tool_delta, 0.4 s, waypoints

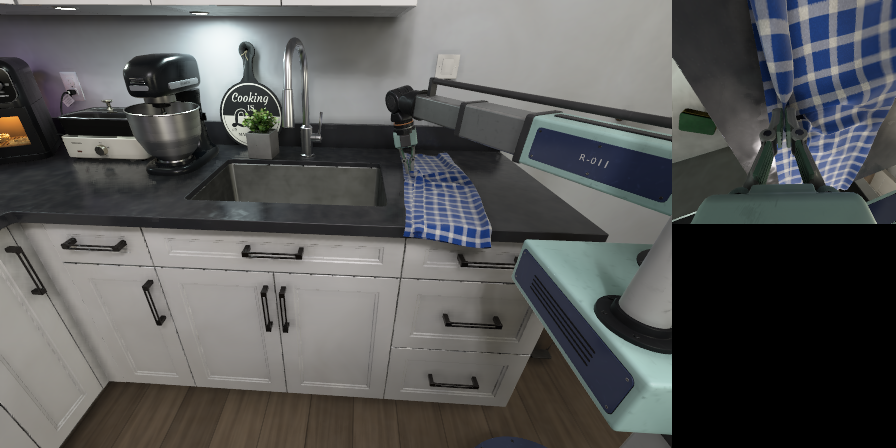R 255 366 1026, 24 97 -3, 95 -24 -19, 2. Base. Camera 1314, 0 50 87, 100 -1 0

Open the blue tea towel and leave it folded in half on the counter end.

R533511503507499506502 B500500500
